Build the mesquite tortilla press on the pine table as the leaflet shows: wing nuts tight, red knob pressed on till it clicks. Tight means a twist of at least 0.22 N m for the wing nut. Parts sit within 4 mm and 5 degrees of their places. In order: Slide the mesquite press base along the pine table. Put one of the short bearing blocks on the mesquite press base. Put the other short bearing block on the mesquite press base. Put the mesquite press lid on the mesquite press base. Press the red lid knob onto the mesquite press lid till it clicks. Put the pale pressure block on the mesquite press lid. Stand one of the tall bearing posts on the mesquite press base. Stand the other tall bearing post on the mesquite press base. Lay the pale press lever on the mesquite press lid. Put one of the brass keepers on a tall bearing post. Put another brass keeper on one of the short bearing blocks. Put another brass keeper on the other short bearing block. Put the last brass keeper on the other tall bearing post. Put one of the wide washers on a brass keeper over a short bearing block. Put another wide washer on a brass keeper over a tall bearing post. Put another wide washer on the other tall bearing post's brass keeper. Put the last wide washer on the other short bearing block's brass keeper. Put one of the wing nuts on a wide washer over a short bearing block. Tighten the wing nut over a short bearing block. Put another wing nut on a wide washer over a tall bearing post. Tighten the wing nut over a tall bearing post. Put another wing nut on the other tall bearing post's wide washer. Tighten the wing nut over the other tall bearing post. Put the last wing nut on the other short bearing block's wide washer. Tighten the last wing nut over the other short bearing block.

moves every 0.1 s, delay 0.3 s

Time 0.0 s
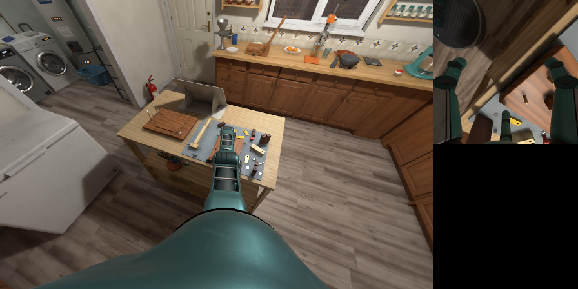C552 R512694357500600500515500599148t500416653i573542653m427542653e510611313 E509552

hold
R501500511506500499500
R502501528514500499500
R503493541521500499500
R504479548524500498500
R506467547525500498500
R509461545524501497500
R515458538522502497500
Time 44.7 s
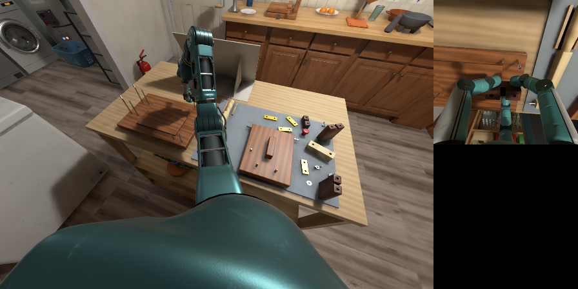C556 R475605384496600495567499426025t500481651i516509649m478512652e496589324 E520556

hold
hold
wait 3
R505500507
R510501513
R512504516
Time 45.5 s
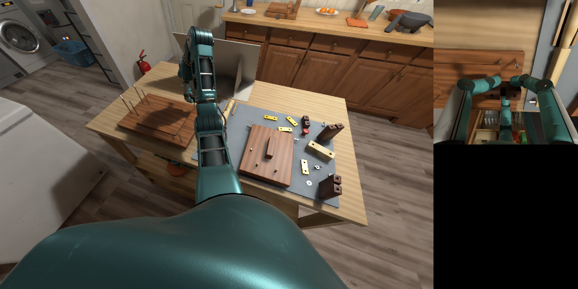C556 R476605384496600494566498425025t500481651i516509649m478512652e496589324 E520556

R511509513500501500500
R507510508
R502510503
R499509500
R499508500
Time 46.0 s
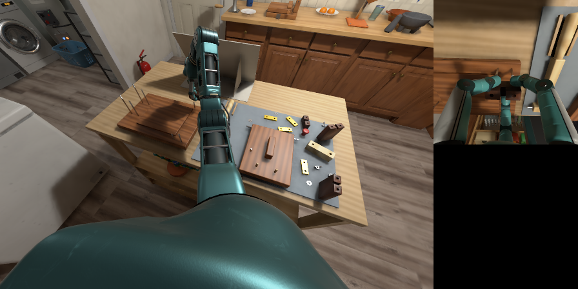C556 R480607390496600494565498424025t500481651i516509649m478512652e499585325 E520556

R500504500
hold
hold
hold
R500511500
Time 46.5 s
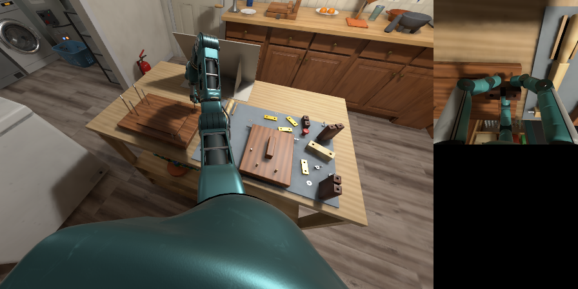C556 R480611390496600494565498424025t500481651i516509649m478512652e499588324 E520556

R500521500
R500527500
R500524501
R500518500
R500511500
R500505500
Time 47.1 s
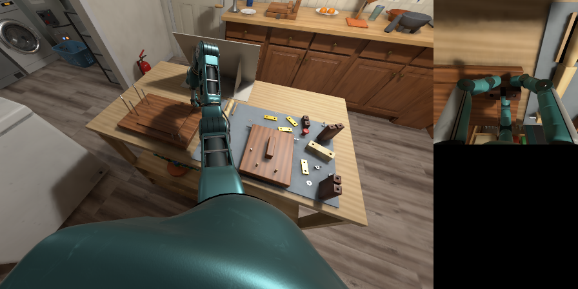C556 R480618390496600494565498424025t500481651i516509649m478512652e499592323 E520556

hold
hold
Rt500502499i497498499m510494496
Rt500496500i503502501m504498498
Rt500490502i509505503m497502500
Rt500488502i511506503m495503501
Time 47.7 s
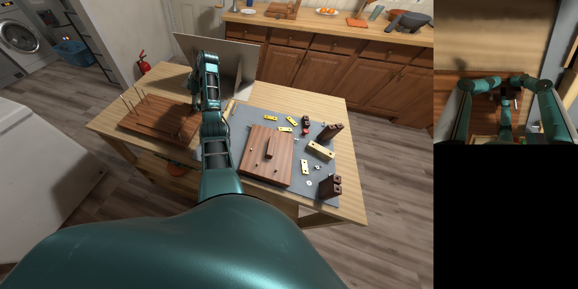C556 R480623391496600494565498424025t500481651i516509649m478512652e499595322 E520556

Rt500489502i511506503m494503501
Rt500492501i510506502m496502500
Rt500495501i509505502
Rt500499500i508505502
Rt500502500i507504502
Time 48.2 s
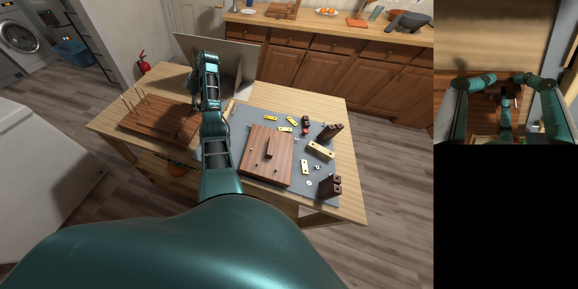C556 R480623391496600494565498424041t500470652i523513651m474515653e499595322 E520556

R502502500i507504502
R502500500t500502500
R502495500
R501487501i501501501
R500477500i496498499
R499471500i495497499
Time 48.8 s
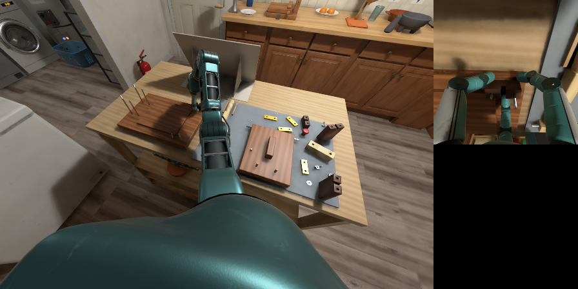C556 R480623391497600494565498424049t500468653i530517653m472516652e499595322 E520556

R499469500
R500476500
R500488500
R500497500
hold
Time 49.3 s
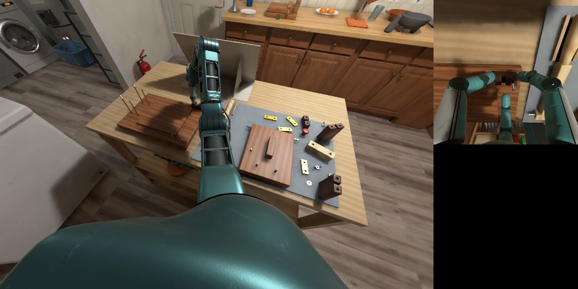C556 R480612391496600494565498424047t500469653i528516653m472516652e499588325 E520556

hold
R500489500
R500476500502500499500
R500465500503500498500
R500462499504500498500
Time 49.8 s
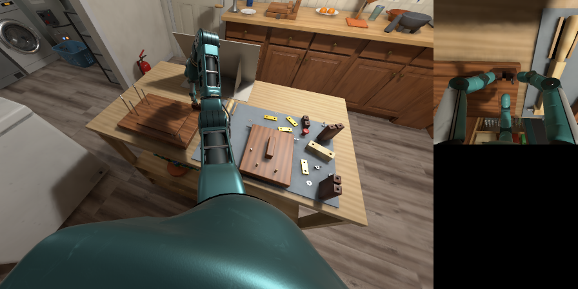C556 R480608391496600494565498424047t500468653i528516653m472516652e499586325 E520556

R500464499503500498500
R500472499502500498500
R500484500
hold
hold
